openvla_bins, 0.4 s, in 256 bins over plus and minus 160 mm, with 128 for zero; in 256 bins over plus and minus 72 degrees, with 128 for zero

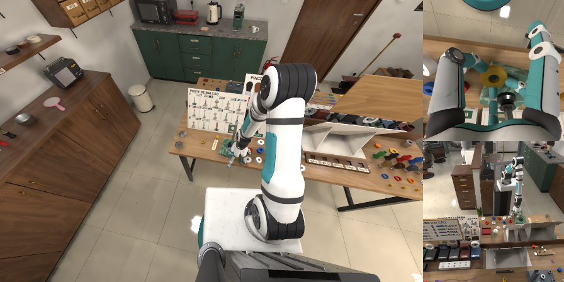R 169 104 947, -1 52 85, -54 -72 43, 44, tips 0 -29 132, 90 -30 145, 19 25 133, -18 24 133, -89 -29 145. Base. Camera 888, 0 -54 -84

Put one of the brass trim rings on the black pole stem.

128 129 130 129 128 128 74 128 121 131 128 128 128 132 133 131 124 134 131 128 128 128 128 128 128
